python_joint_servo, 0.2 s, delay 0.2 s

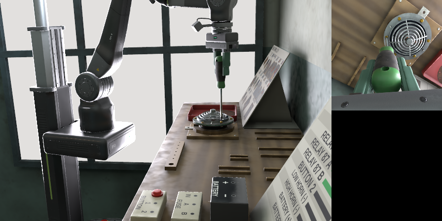R joints 3 34 62 0 84 126, 607 -94 221, 1 0 -100, -77 63 0, 31. Torso joints 424. Base. Camera 893 -1253 378, -38 90 -23, 92 38 -4
arm.servo_j([0.053, 0.585, 1.085, 0.001, 1.465, 2.203])
arm.gripper.move(0.031)
torso.move(0.424)
base.move(0.000, 0.000, 0.000)

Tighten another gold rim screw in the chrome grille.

arm.servo_j([0.056, 0.590, 1.073, 0.000, 1.475, 2.889])
arm.gripper.move(0.021)
